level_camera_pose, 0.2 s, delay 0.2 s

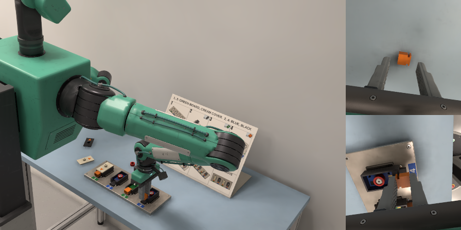R -20 1069 1263, 0 100 0, -60 0 -80, 21. L -252 1083 1821, 0 100 0, -78 0 62, 44. Base. Camera 1126, 4 49 87, 100 -8 0
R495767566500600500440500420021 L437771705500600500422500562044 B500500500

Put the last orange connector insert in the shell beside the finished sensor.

R495770566500600500440500420000 L437777705500600500422500562044
